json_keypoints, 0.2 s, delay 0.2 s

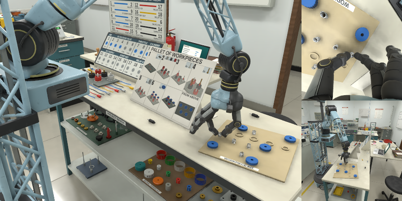R 523 -444 43, -3 5 -100, -50 87 6, 9, tips 0 -15 176, 30 105 171, 0 17 178, -30 102 173. Base. Camera -310 -841 566, 68 62 -41, 67 -74 -1
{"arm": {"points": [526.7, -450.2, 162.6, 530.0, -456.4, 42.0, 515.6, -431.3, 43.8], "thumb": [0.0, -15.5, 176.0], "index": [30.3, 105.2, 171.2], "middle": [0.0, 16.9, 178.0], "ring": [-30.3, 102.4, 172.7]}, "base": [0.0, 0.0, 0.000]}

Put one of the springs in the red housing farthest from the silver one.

{"arm": {"points": [525.5, -448.8, 217.3, 526.7, -451.1, 96.9, 516.7, -433.8, 98.1], "thumb": [0.0, -10.2, 174.3], "index": [30.3, 99.7, 173.3], "middle": [0.0, 8.4, 175.2], "ring": [-30.3, 100.8, 173.7]}, "base": [0.2, 0.0, 0.000]}
